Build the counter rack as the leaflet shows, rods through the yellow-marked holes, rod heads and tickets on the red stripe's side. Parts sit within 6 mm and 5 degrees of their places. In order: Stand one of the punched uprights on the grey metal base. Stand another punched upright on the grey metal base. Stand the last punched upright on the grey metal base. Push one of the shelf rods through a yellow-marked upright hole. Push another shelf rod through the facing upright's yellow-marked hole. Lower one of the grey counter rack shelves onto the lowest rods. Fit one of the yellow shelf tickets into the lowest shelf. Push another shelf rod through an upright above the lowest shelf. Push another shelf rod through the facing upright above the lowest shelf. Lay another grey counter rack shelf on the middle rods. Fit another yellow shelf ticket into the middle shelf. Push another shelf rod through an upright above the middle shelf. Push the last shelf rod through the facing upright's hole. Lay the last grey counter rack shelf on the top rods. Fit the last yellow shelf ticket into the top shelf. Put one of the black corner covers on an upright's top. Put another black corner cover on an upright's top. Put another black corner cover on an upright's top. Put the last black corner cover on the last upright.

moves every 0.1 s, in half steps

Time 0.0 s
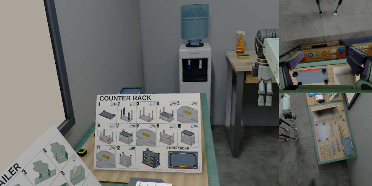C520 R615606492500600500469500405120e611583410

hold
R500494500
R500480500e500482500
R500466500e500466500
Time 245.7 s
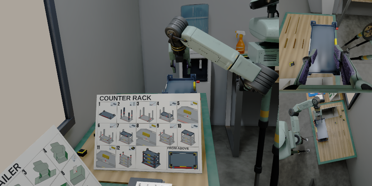C520 R537579533516578561598494483051e602579477

R388532500510480477500
R383552510501476476500
R384564512496476478500
R392568511491478482500
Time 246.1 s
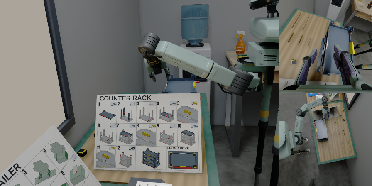C520 R513588533519572567597476497051e583582485

R400582508482482492500e434502546
R411594503474490504500e453502538
R421602497467494513500
R425608496462496517500
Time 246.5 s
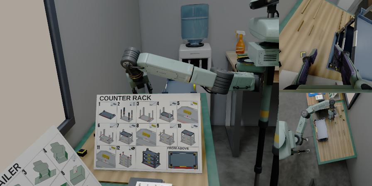C520 R495605534516580558596475509051e571584494

R427610495463496519500
R428608497463498521500
R434598496464498519500
R443584497468498517500
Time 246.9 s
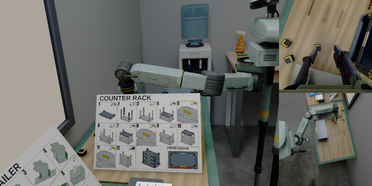C520 R478631533503595531598492515051e564587499

R460558497477500513500
R480532497488500507500
R490514497
hold
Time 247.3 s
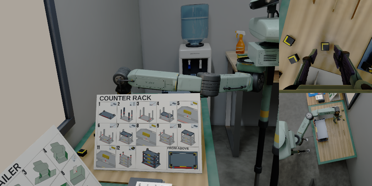C520 R472639532498598521599499516051e562589501

hold
hold
hold
Re505482502
Re507460508
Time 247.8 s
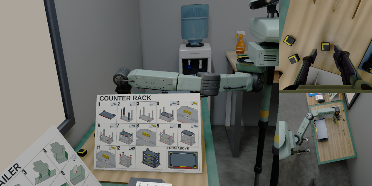C520 R472640532497598521599499516051e562587501

Re507452512
R501500502e506452515
Re506452519
Re503452525
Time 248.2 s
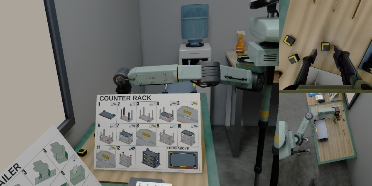C520 R472640532497598521599500516051e563577505

Re502454527
Re501456530
Re500460532
Re500464532
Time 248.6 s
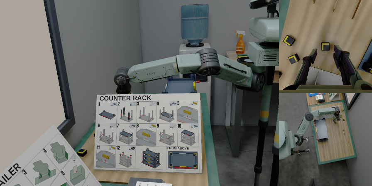C520 R472640532497598521599500516051e563567511

Re500474526
R500498500
hold
hold
